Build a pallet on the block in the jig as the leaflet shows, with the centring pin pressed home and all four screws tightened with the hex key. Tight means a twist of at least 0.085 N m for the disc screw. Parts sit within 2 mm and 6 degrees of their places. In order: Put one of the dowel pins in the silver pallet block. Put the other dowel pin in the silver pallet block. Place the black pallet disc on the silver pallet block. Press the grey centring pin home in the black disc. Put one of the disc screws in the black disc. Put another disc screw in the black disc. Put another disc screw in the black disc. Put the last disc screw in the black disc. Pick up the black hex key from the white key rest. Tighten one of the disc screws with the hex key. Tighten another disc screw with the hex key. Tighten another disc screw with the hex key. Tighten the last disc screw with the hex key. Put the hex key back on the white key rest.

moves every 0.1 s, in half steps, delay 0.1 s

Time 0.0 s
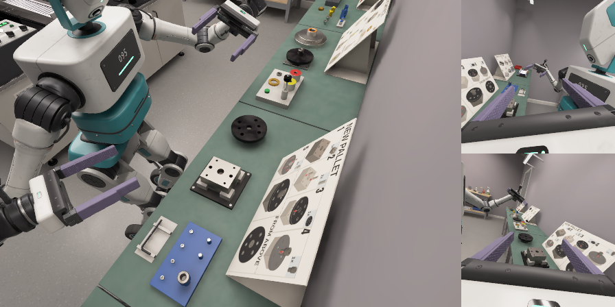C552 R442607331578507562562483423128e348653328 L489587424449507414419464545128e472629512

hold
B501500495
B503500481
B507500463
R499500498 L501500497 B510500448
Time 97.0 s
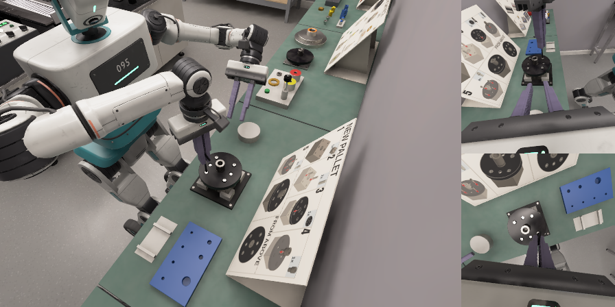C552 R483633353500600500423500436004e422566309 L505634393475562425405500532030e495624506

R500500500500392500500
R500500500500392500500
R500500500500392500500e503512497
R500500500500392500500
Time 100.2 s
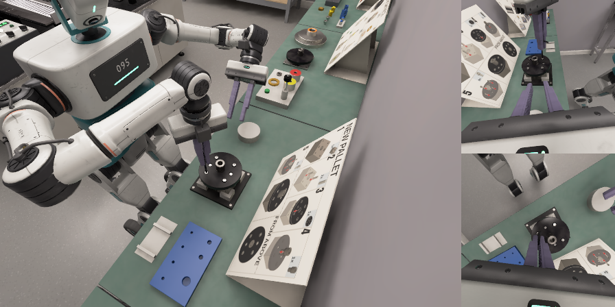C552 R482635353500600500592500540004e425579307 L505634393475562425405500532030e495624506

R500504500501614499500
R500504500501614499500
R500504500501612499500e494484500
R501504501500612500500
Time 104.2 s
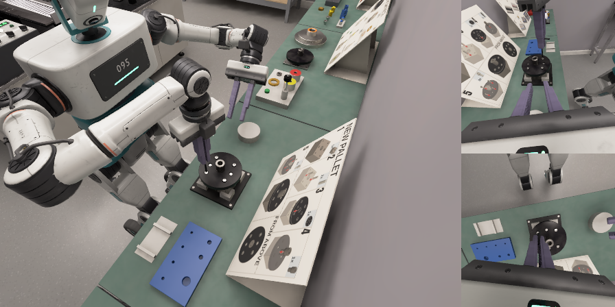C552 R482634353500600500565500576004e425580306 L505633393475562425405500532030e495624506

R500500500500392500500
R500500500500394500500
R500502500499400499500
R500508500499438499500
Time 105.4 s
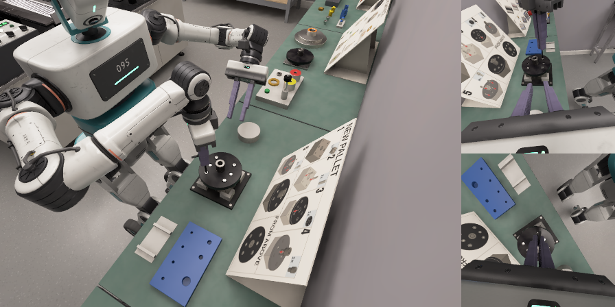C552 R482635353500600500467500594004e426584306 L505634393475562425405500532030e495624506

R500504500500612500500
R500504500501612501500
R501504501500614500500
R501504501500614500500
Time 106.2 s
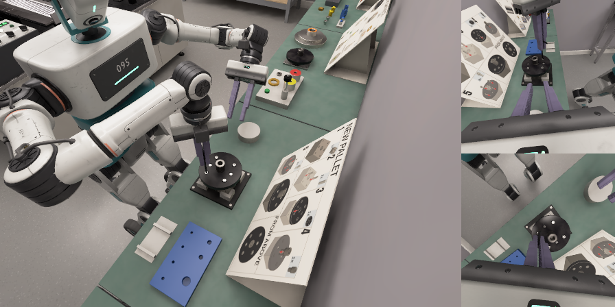C552 R482635353500600500599500516004e425580306 L505633393475562425405500532030e495624506

R501504501500612500500e496484502
R500504500500612500500
R500504500501614499500
R500504500500614500500
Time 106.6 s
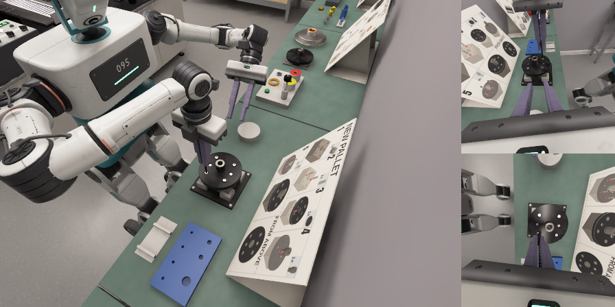C552 R483635353500600499584500446004e424577307 L505634393475562425405500532030e495624506

R500504500500612500500
R500504500500612500500e494482503
R500504500500614500500
R500504500500614500500
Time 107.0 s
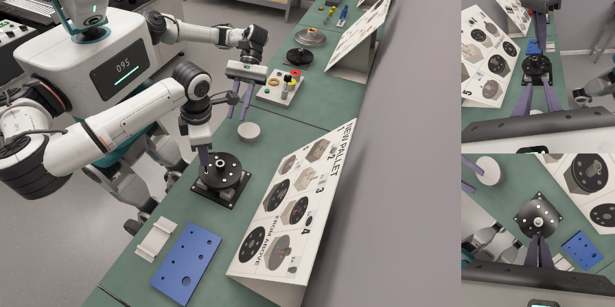C552 R483636353500600500506500400004e423574307 L505634393475562425405500532030e495624506

R500504500500612500500
R500504500500612500500
R500504500500612500500
R500504500500614500500e496476507
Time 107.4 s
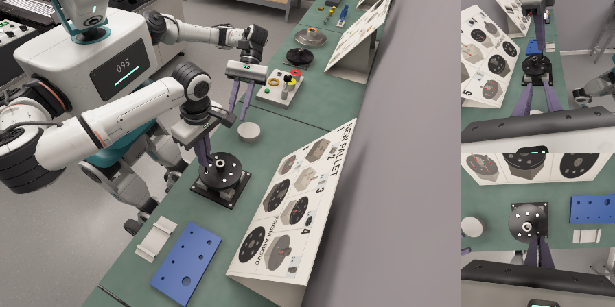C552 R483636353500600500430500428004e422571308 L505633393475562425405500532030e495624506

R500504500500614500500
R500504500500612500500
R500502500500604500500
R500496500500566500500
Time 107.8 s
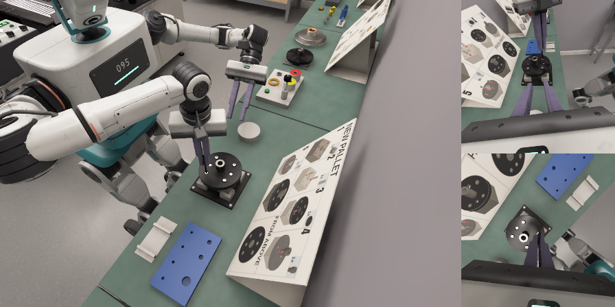C552 R482636353500600500400500504004e421566309 L505634393475562425405500532030e495624506

R500488500500518500500
R501486501500460500500
R501494501500416500500
R500500500500398500500
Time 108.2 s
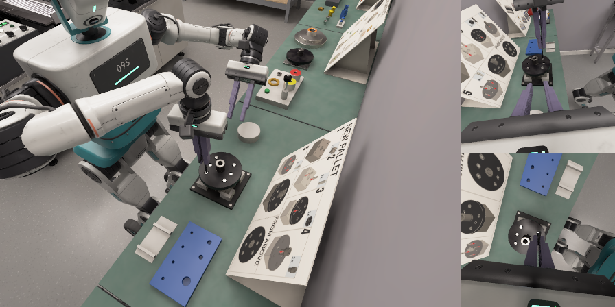C552 R483634353500600500402500519004e421565310 L505634393475562425405500532030e495624506

R499500499500394500500
R500500500500392500500
R500502500500392500500e504512498
R500500500500392500500
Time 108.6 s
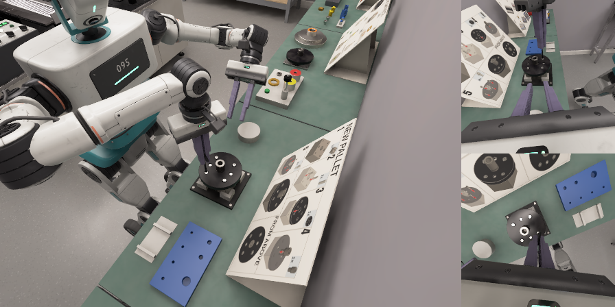C552 R482634353500600500412500452004e422569308 L505634393475562425405500532030e495624506

R500500500500392500500
R500500500500392500500
R501500501500392500500
R499500501500394500500
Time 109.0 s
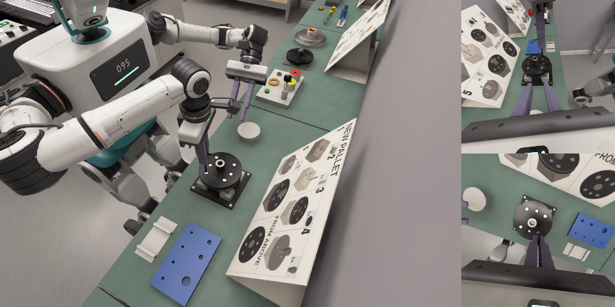C552 R483634353500600500475500403004e423572307 L505634393475562425405500532030e495624506

R500500500500394500500
R500500500500392500500
R500500500500392500500e503506500
R500500500500392500500
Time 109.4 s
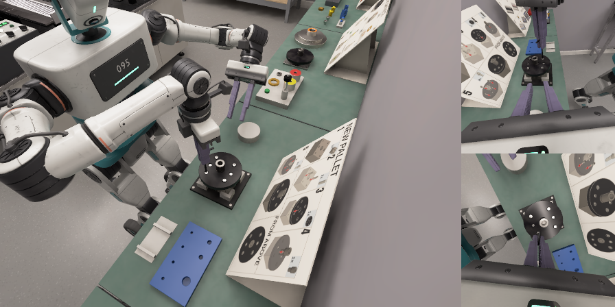C552 R483634353500600500561500421004e424576307 L505634393475562425405500532030e495624506

R500500500500392500500
R500502500499392501500
R500500500500392500500
R500500500500392500500
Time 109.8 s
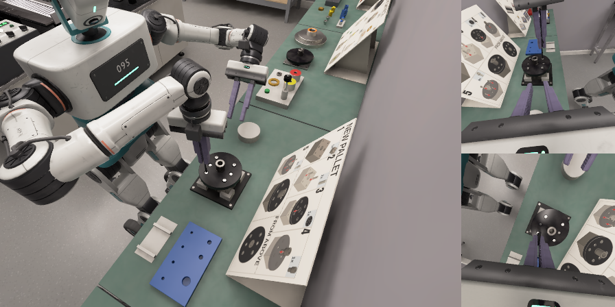C552 R483634353500600500599500490004e425579307 L505634393475562425405500532030e495624506

R500500500500394500500
R499500501500394500500
R500500500500392500500
R499500499499392501500e500502500
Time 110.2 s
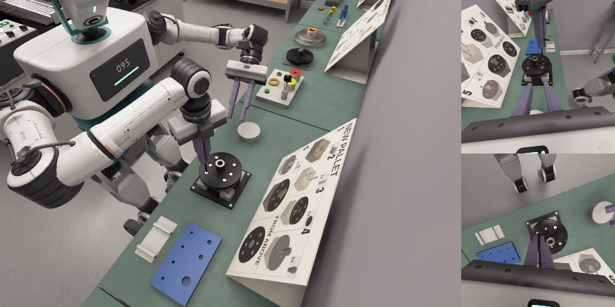C552 R483634353500600500576500565004e425582306 L505634393475562425405500532030e495624506

R500500500500392500500
R500500500500392500500
R500502500500400500500
R500508500500438500500
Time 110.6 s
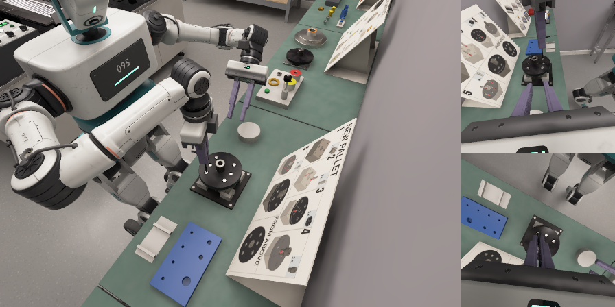C552 R482634353500600500505500600004e426583306 L505634393475562425405500532030e495624506

R500514500499478499500
R500512500
hold
hold
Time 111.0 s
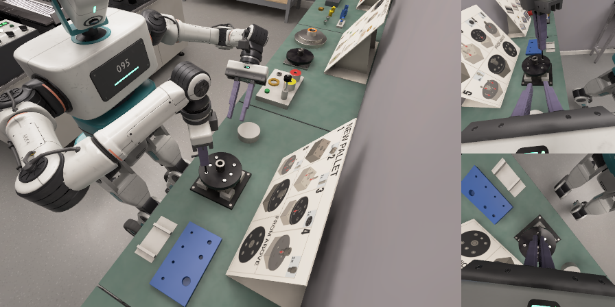C552 R482636353500600499478501597004e426585306 L505633393475562425405500532030e495624506

R500504500501544501500
R500504500501586501500
R500504500500602500500
R500504500500604500500
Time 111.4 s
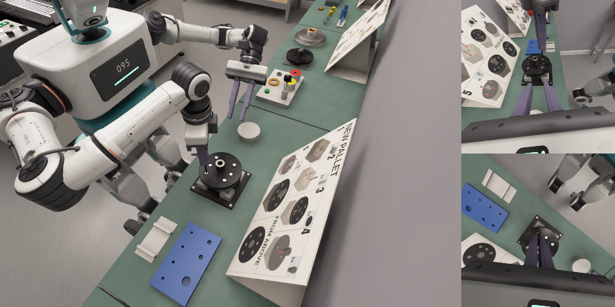C552 R482636353500600500508500600004e426585306 L505634393475562425405500532030e495624506

R500504500500604500500e496488499
R500504500500604500500
R500504500500604500500
R500504500500604500500
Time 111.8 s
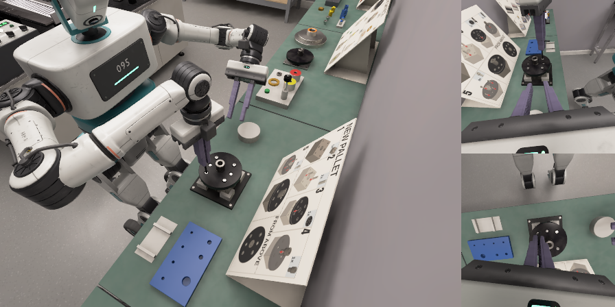C552 R482636353500600499575500566004e426582306 L505633393475562425405500532030e495624506

R500504500501606499500
R500504500501606499500
R501504501500604500500e494484500
R501504501501604501500
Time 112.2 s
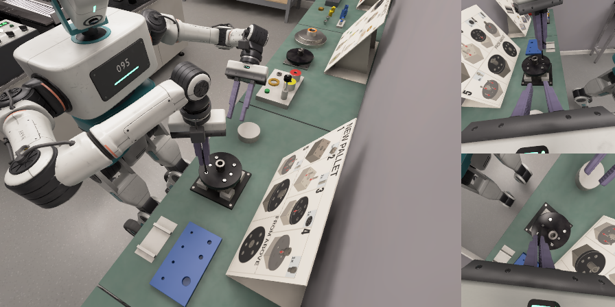C552 R482636353500600500600500495004e425581306 L505634393475562425405500532030e495624506

R500504500500604500500
R500504500500604500500
R500504500500604500500
R500504500500604500500
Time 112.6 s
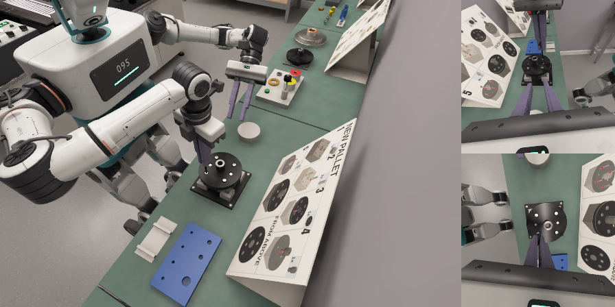C552 R483636353500600500568500427004e424578307 L505634393475562425405500532030e495624506

R500504500500604500500
R500504500500606500500
R500504500500606500500e494480503
R500504500500604500500
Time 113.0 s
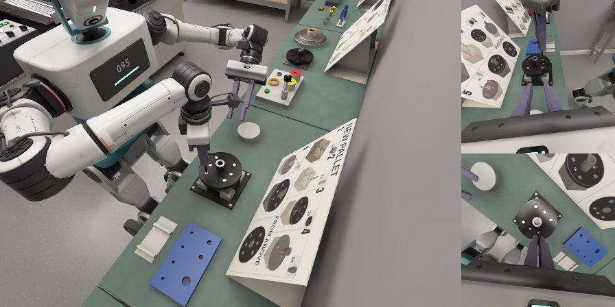C552 R483636353500600500498500400004e424575307 L505634393475562425405500532030e495624506

R500504500500604500500
R500504500500604500500
R500504500500604500500
R500504500500602500500
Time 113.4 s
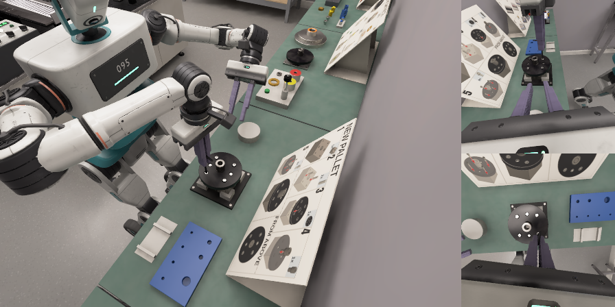C552 R483636353500600500436500423004e423572308 L505634393475562425405500532030e495624506

R500504500500592500500
R500504500500580500500
R500504500500566500500
R500504500500556500500
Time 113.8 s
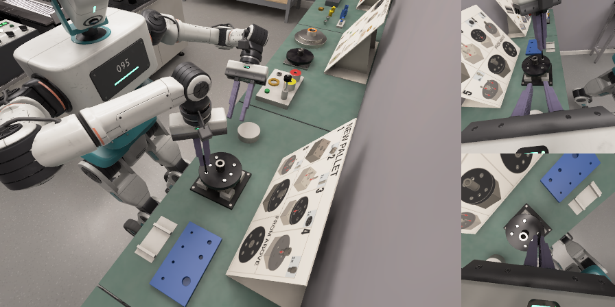C552 R483636353500600500401500484004e422569308 L505634393475562425405500532030e495624506

R501504501500550500500
R501504501500542500500
R500504500500528500500
R500504500501518499500
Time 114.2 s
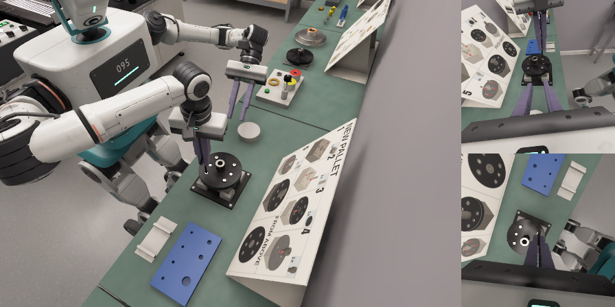C552 R482636353500600499403500525005e422567309 L505634393475562425405500532030e495624506

R500504500501512499500
R500504500501510499500
R501504501500512500500
R501504501500512500500
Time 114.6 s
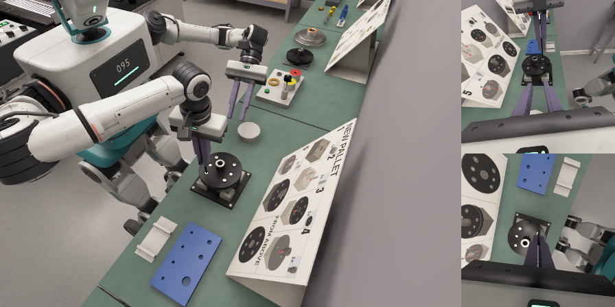C552 R482636353500600499405500532005e422567309 L505634393475562425405500532030e495624506

hold
hold
R500504500501482499500e497500497
R500498500501464499500
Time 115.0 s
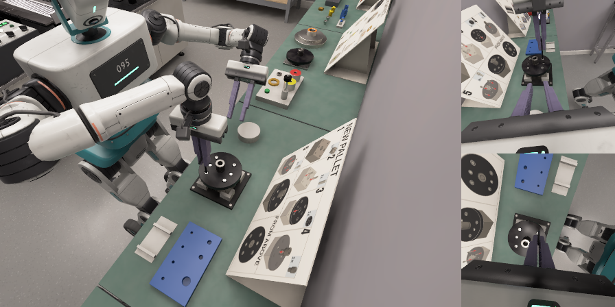C552 R482636353499600499407500536005e422567309 L505634393475562425405500532030e495624506

R500478500500470500500
R504452501500484500500
R521438507500488500500
R540442513500488500500
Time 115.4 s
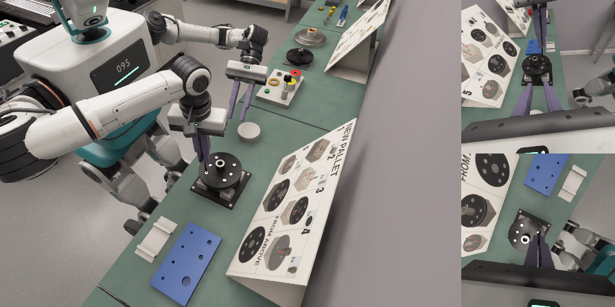C552 R483631353500600500401500517005e421565310 L505634393475562425405500532030e495624506

R564466520500488500500
R578490525500488500500
R571508524500490500500
R556518517500490497500
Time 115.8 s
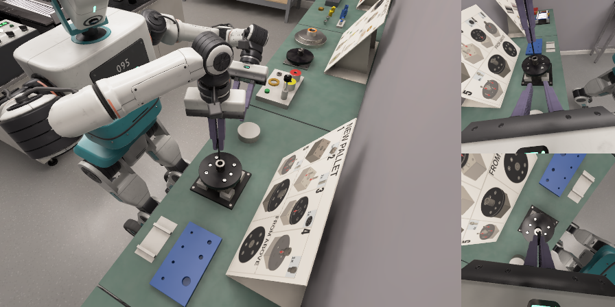C552 R495623357499600500400499508004e431564320 L505634393475562425405500532030e495624506

R534528508500488497500
R516534504500488497500
R504536501499488499500
R501532499500482500500
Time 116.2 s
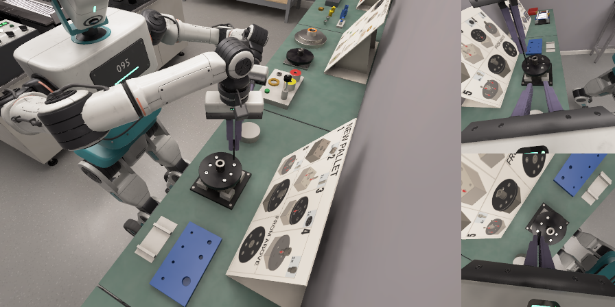C552 R503628359500600500400500499004e437568326 L505634393475562425405500532030e495624506

R500520500500448500500
R500508500500412500500
R500500500500394500500
R500500500500390500500
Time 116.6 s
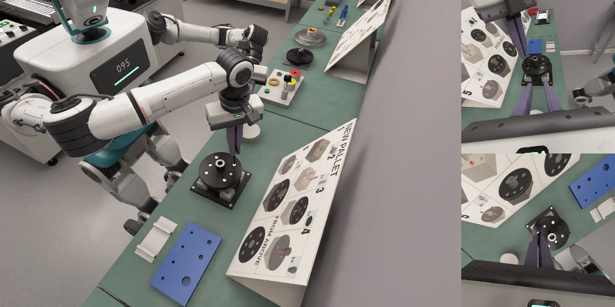C552 R504633359500600500408500461004e437571324 L505634393475562425405500532030e495624506

R500500500500390500500
R499500501500388500500
R500500500500388500500
R500500500500390500500
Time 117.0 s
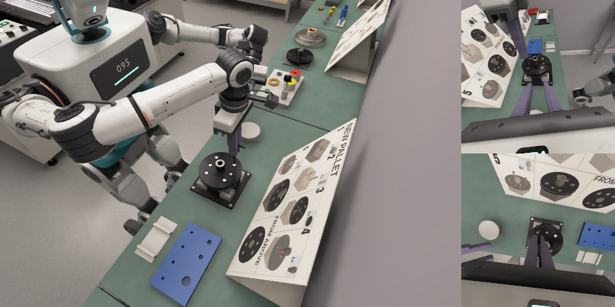C552 R503633359500600500467500406004e438574324 L505634393475562425405500532030e495624506

R500500500500390500500
R500500500500390500500
R500500500500390500500
R500500500500388500500
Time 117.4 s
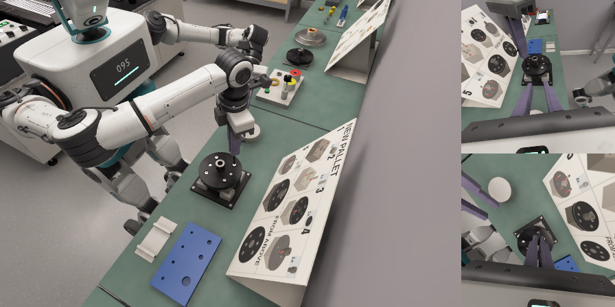C552 R503633359500600500547500412004e438576323 L505634393475562425405500532030e495624506

R499500501500388500500
R500500500500390500500e500500500
R500500500499390501500
R500500500499390501500
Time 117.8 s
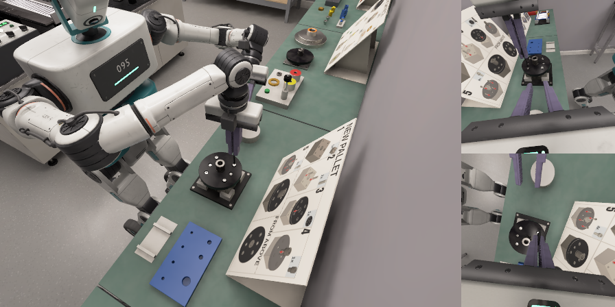C552 R503633359500600500597500476004e439578323 L505634393475562425405500532030e495624506

R500502500500390500500
R500500500500388500500
R500500500500388500500
R500500500500390500500
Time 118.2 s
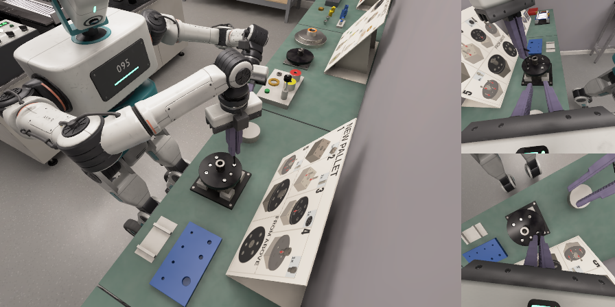C552 R503633359500600500583500556004e439579323 L505634393475562425405500532030e495624506

R500500500500390500500
R499500499499396501500
R500500500499436501500
R501500501500478500500
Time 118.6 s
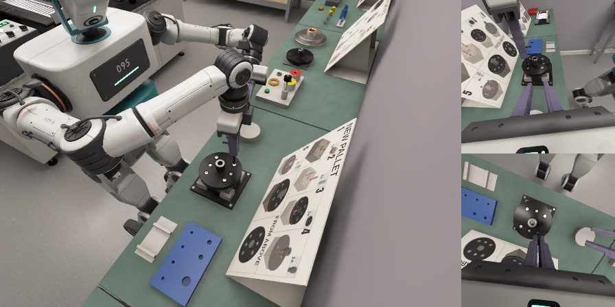C552 R503633359500600500517500599004e439581323 L505634393475562425405500532030e495624506

hold
hold
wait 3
R499502499
R499504499
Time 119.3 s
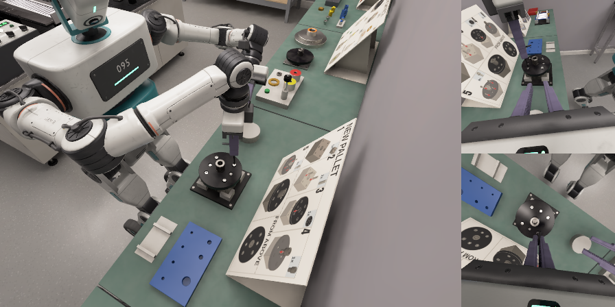C552 R503633359500600500507500600004e440581323 L505634393475562425405500532030e495624506

R500510500
R500514500
R500510500
R500504500
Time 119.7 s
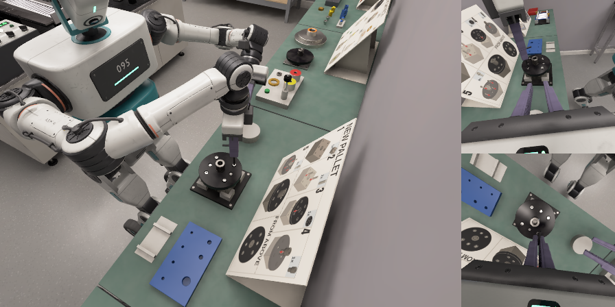C552 R503635359500600500507500600004e439582322 L505634393475562425405500532030e495624506

hold
hold
R500504500500546500500
R500504500500592500500
R500504500500610500500
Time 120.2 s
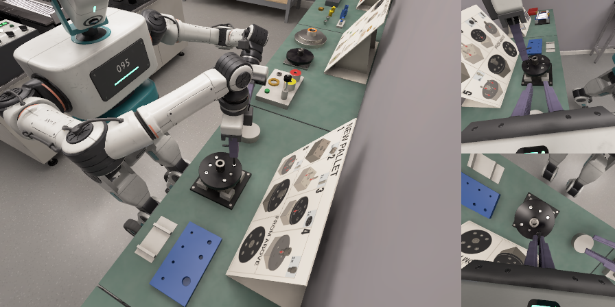C552 R503635359500600500520500598004e439582322 L505634393475562425405500532030e495624506

R500504500500612500500
R500504500500612500500
R500504500500612500500
R500504500500612500500
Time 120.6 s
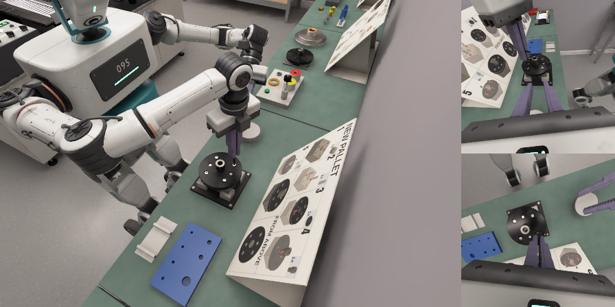C552 R503635359500600500580500560004e439581322 L505634393475562425405500532030e495624506

R500504500500612500500e499490501
R500504500500612500500
R500504500500612500500
R500504500500612500500
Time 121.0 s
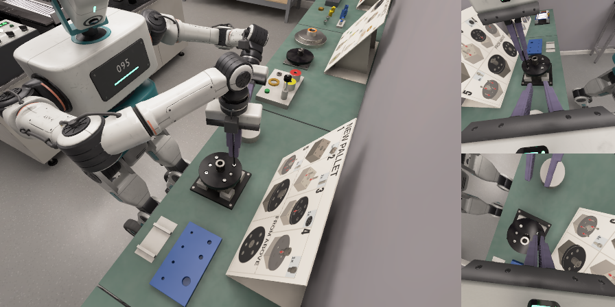C552 R503635359500600499596500471004e439579323 L505634393475562425405500532030e495624506

R500504500501612499500
R500504500500612500500
R500504500500612500500
R500504500500612500500
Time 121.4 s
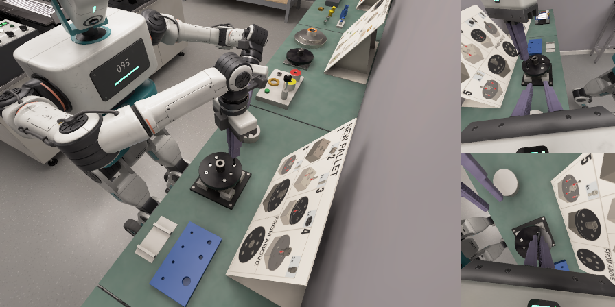C552 R503635359500600500543500410004e439577323 L505634393475562425405500532030e495624506

R500504500500612500500e496486502
R500504500500612500500
R500504500500612500500
R500504500500612500500
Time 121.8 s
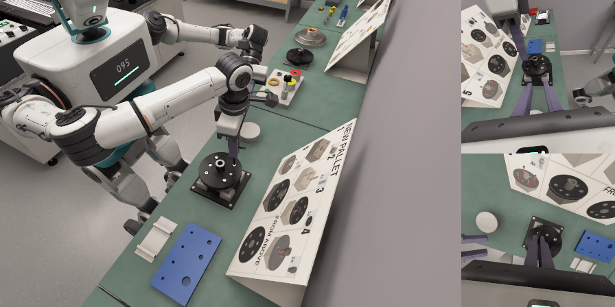C552 R503635359500600500462500407004e438575323 L505634393475562425405500532030e495624506

R500504500500612500500
R500504500500612500500
R500504500500612500500
R500504500500612500500
